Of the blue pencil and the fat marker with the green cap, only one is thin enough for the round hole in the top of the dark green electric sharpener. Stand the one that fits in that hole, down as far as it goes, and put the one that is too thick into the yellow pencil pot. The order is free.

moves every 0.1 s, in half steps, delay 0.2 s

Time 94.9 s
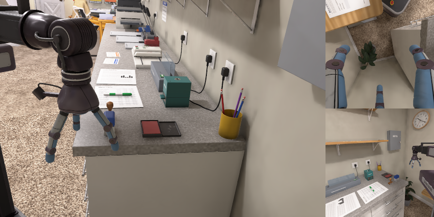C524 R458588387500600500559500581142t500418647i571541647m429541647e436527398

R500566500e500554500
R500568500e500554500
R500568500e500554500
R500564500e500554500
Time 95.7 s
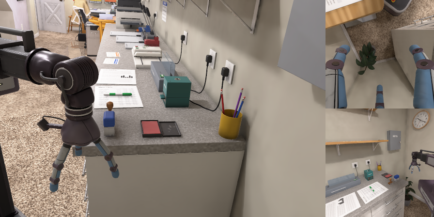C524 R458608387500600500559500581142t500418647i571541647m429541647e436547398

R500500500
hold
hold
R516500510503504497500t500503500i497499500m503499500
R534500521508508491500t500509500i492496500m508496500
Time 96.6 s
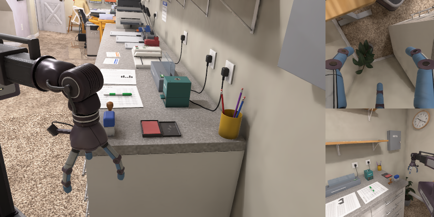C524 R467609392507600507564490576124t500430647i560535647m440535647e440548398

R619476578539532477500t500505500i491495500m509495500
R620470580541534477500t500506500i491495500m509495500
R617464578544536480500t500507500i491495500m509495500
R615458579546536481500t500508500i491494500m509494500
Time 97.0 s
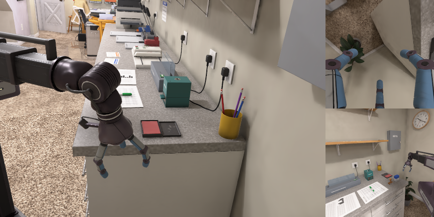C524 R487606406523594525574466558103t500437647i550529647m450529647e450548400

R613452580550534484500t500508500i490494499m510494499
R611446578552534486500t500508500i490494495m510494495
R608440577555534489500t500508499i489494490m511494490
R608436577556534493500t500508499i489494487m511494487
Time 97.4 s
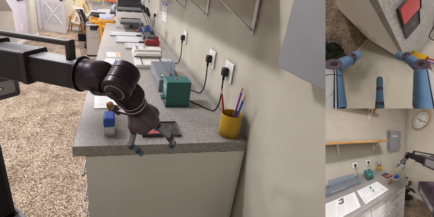C524 R508598421539581544580446528078t500447647i538522646m462522646e460548402

R607432573559532494500t500510495i490495491m510495491
R604428570560532498500t500512491i491495495m509495495
R600424563563530499500t500512488i497498498m503498498
R594420558564528503500t500512491i496497499m504497499
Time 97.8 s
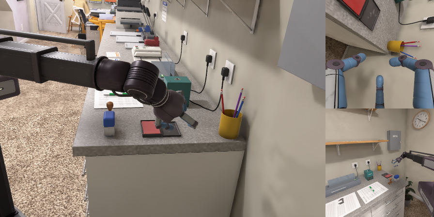C524 R527586434552561559580440491049t500460642i525515633m475515633e471548405

R591418555563526505500t500509495
R588420552563524507500t500507498m502499500
R584420547563522507500t500501501i498499499m502499499
R581420544564520509500t500501500i489494494m511494494
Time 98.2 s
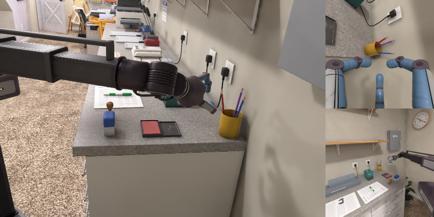C524 R544572445561539569577453457035t500473633i521512632m479512632e482548409

R580422540564518511500t500497499i500500501m500500501
R577422537565516513500t500503499i502501502m498501502
R573424533566514515500
R570428528566512515500t500503500
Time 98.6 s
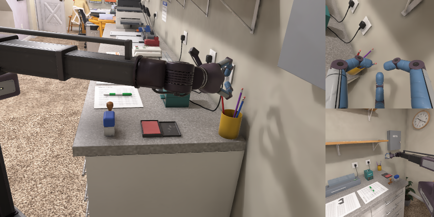C524 R558557453568516572574480435031t500473633i518511632m482511632e493548413

R561438521559510513500i501501500
R549450516548508512500
R535464510534506508500
R523476505523504505500
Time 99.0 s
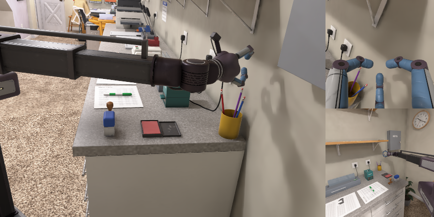C524 R571545457572495569569514429032t500476633i521512633m480512633e501548418

R511486503
R504494501504500501500
hold
R500498500
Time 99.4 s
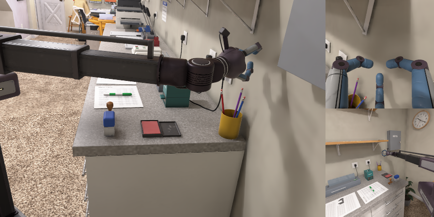C524 R573543458573491568568521430032t500476633i521512633m480512633e503548420

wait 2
R500506500
R500516500e500516500
R500532500e500530500
R500546500e500544500
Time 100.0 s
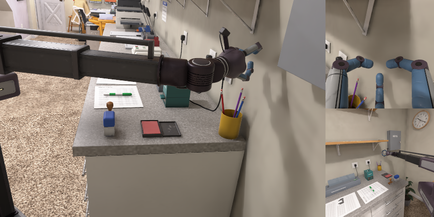C524 R573543458573491568568521430032t500476633i521512633m480512633e504549420

R500560500e498552501
R500570500e498556501
R500568500e498554501
R500562500e500554500
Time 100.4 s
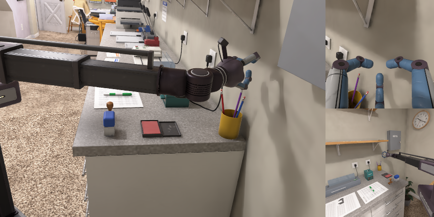C524 R573553458573492568568521430032t500476633i521512633m480512633e503558420

R500562500e500554500
R500560500e500554500
R500562500e500554500
R500558500e500554500
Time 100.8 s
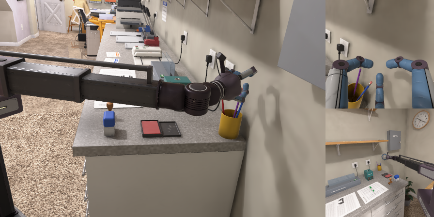C524 R573563458573493568568521429032t500476633i521512633m480512633e503568420

R500560500e500554500
R499558498e500554500
R499560498e500554500
R499558498e500554500
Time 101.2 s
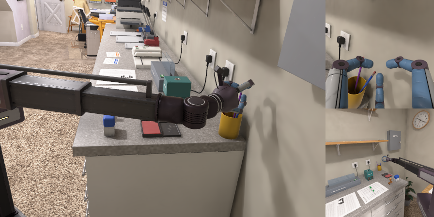C524 R573573458573493568568521429032t500476633i521512633m480512633e503578420

R500558500e500554500
R500550500e500554500
R500538500e501546502
R500524500
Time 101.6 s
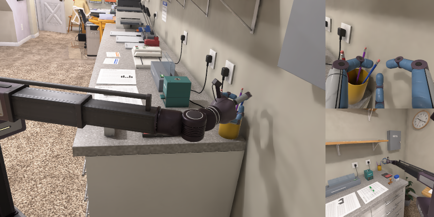C524 R573584458573492568568521430032t500476633i521512633m480512633e503588420

hold
hold
hold
R505500509
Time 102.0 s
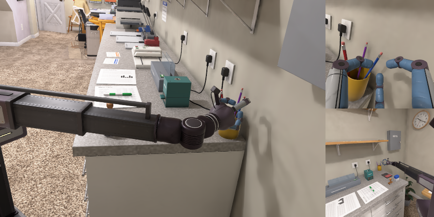C524 R573586458573491568568521430032t500476633i521512633m480512633e504591420

R512500517
R521502527501500502500
R524502528
R520502523
R514500517
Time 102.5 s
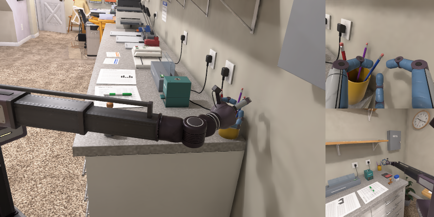C524 R576586461573492568568521430032t500476633i521512633m480512633e506591423

R507500508
hold
hold
hold
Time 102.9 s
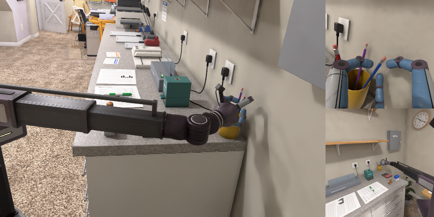C524 R578586464573492568568521430032t500476633i521512633m480512633e508591425

Rt500505500i496497500m505497500
hold
Rt500505500i496497500
Rt500504500i495498500m505497500
Rt500503500i495498500m505497500
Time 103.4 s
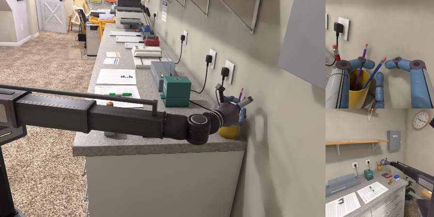C524 R578586464573492568568521430022t500481633i517509633m484509633e508591425

Rt500503500i495498500m505497500
Rt500504500i496497500m505497500
Rt500504500i496497500m505497500
Rt500504500i496497500m505497500
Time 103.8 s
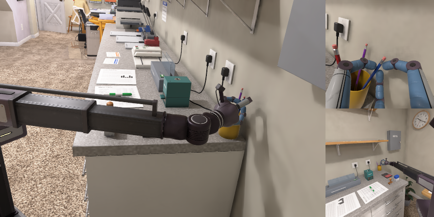C524 R578586464573492568568521430012t500484633i512507633m489506633e508591425

Rt500499499i495497499m500500499
Rt500499499i495497499
Ri495497499
Rt500503499i499499499m503498499
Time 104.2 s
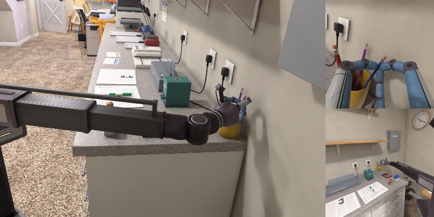C524 R578586464573492568568521430007t500484633i507504633m491506633e508591425

Rt500505498i498498497m506496497
Ri498498497
Rt500504498i497497497m505497497
R500498500
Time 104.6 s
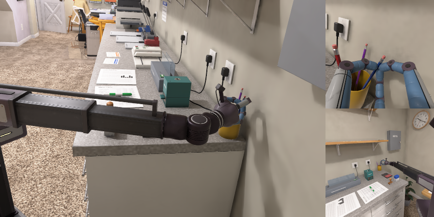C524 R578586464573492568568521430004t500486632i506504633m493505633e508591425

R500490500e500488500
R500476500e500474500
R500460500e500460500
R500446500e500452500
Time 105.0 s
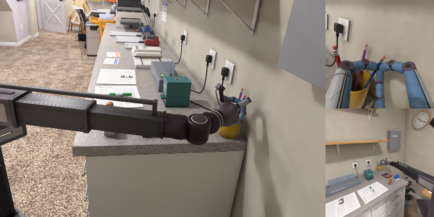C524 R578585464573492568568521430004t500486632i507504633m493505633e508590425

R500436500e502446499
R500434500e500446500
R500436500e500446500
R500440500e500446500
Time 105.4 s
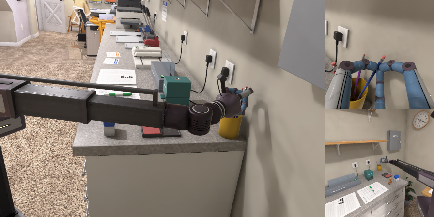C524 R578573464573490568568521430004t500486632i507504633m493505633e508581425

R500440500e500446500
R500440500497500503500e500446500
R500438500e500446500
R500440500e500446500
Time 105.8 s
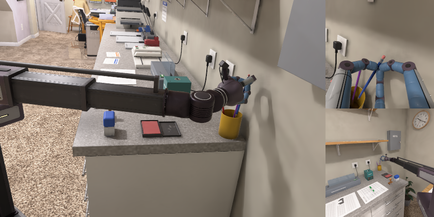C524 R578565464573490568568521430004t500486632i507504633m493505633e508571425

R500440500e500446500
R500440500e500446500
R500440500e500446500
R500440500e500446500
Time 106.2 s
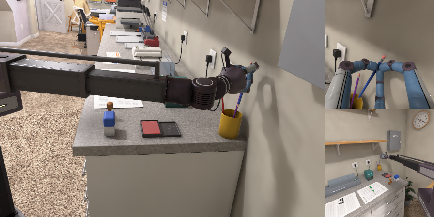C524 R578555464573490568568521430004t500486632i507504633m493505633e508561425

R500444500e500446500
R499454498e499446498
R499468498
hold
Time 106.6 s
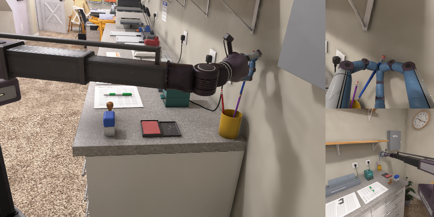C524 R578545464573491568568521430004t500486632i507504633m493505633e508551425

R500496500
hold
hold
R499498504
R494500521499494498500
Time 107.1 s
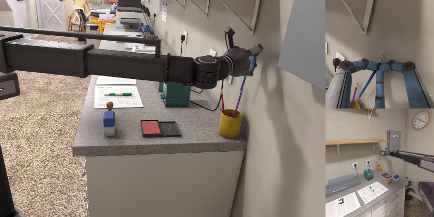C524 R578543464573492568568521430004t500486632i507504633m493505633e508548425

R487500544497486499500
R476502577495476497500
R467502601495470497500
R458504614494464495500
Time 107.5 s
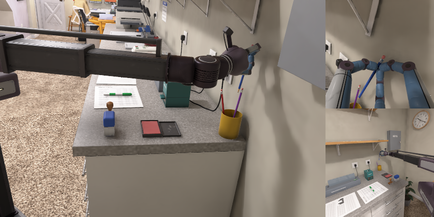C524 R576544470568492573573520434004t500486632i507504633m493505633e509548428

R455504617494462495500
R451506616492460496500
R446508614492460496500
R439508612492460496500
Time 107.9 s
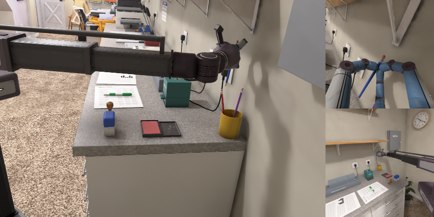C524 R566545494547494588587515454004t500486632i507504633m493505633e512548439

R434508609494460495500
R431508606494458495500
R428508603494458495500
R426508599494456495500
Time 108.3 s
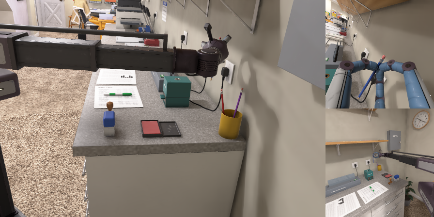C524 R554546513524497597596511476004t500486632i507504633m493505633e513548452

R421510594494456495500
R417510589494456495500
R415512583494456495500
R422510573494460495500
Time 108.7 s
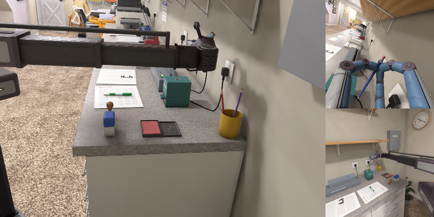C524 R539548530498500600600508502004t500486632i507504633m493505633e515548465

R433508561497464497500
R449506543497472499500
R463504530497480499500
R480502515
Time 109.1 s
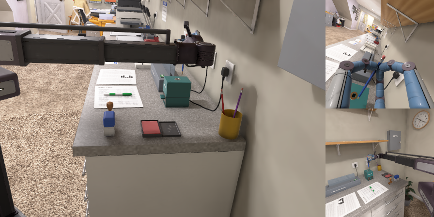C524 R527549540478502598597507522004t500486632i507504633m493505633e515548476

hold
R498500501500498500500
hold
hold
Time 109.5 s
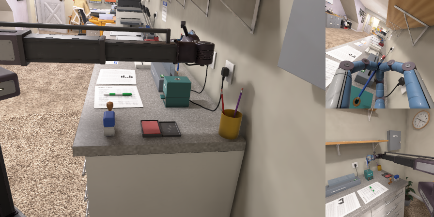C524 R525550541475502597597506525004t500486632i507504633m493505633e515548478

R503500503
R506498505
hold
hold
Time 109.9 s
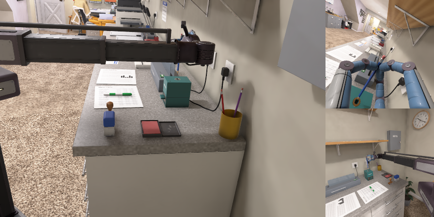C524 R525550542475502597597506525004t500486632i507504633m493505633e516548479

R500500500
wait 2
R500504500
R500518500e500518500
R500534500e500534500
R500546500e500546500
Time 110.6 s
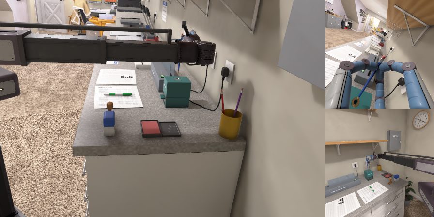C524 R526550542475502597597506525004t500486632i507504633m493505633e517549479

R500546500e500546500
R500534500
R500516500
hold
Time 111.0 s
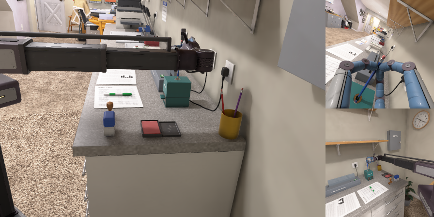C524 R526558542475502597597506525004t500486632i507504633m493505633e517557479

hold
R500500500
R500510500e500510500
R500526500e500526500
R500540500e500540500
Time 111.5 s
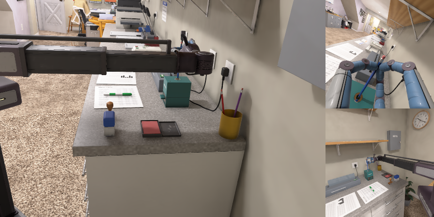C524 R526559542475502597597506525004t500486632i507504633m493505633e517557479

R500544500e500544500
R500534500e500536500
hold
hold
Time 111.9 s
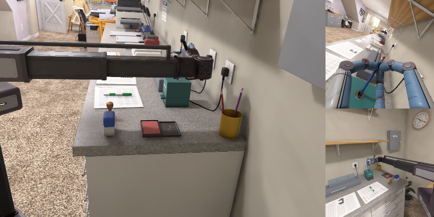C524 R526565542475502597597506525004t500486632i507504633m493505633e517564479

hold
hold
hold
Rt500498503i501500502m499500502
Rt500483512i520511514m481510514
